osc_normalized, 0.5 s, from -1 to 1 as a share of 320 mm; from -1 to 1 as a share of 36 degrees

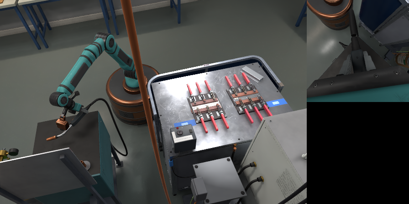R 580 -524 143, -8 42 -91, 78 60 20, 33. Base. Camera 1668 -415 1340, -60 21 -77, 44 89 -9

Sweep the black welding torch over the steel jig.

[-0.056, -0.048, 0.035, -0.079, -0.032, 0.551, 1.00, 0.000, 0.000, 0.000]
